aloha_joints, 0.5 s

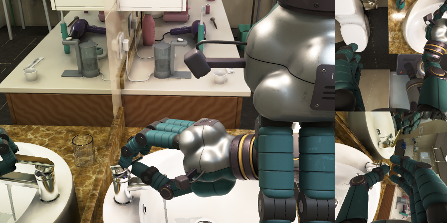R joints -14 86 24 65 48 -77 -45, 993 108 1038, 85 -40 -35, 24 -31 92, 12, tips 0 -23 232, 37 8 231, 0 18 235, -37 9 231. L joints -4 38 -24 72 -6 68 78, 777 410 1225, 0 0 -100, 0 -100 0, 202, tips 0 120 232, 37 -117 234, 0 -117 234, -37 -117 234. Torso joints 228. Camera 902 760 1546, 4 -86 -51, -100 -4 0
[-0.072, 0.659, -0.412, 1.251, -0.098, 1.184, 1.354, 1.00, 0.000, 0.120, 0.232, 0.037, -0.117, 0.234, 0.000, -0.117, 0.234, -0.037, -0.117, 0.234, -0.247, 1.505, 0.417, 1.138, 0.840, -1.336, -0.793, 0.06, 0.000, -0.023, 0.232, 0.037, 0.008, 0.231, 0.000, 0.018, 0.235, -0.037, 0.009, 0.231, 0.228]

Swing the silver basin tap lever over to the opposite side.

[-0.071, 0.662, -0.412, 1.247, -0.097, 1.185, 1.353, 1.00, 0.000, 0.120, 0.232, 0.037, -0.117, 0.234, 0.000, -0.117, 0.234, -0.037, -0.117, 0.234, -0.260, 1.408, 0.456, 1.374, 0.869, -1.482, -0.714, 0.34, 0.000, -0.052, 0.232, 0.037, 0.048, 0.235, 0.000, 0.049, 0.235, -0.037, 0.048, 0.235, 0.228]
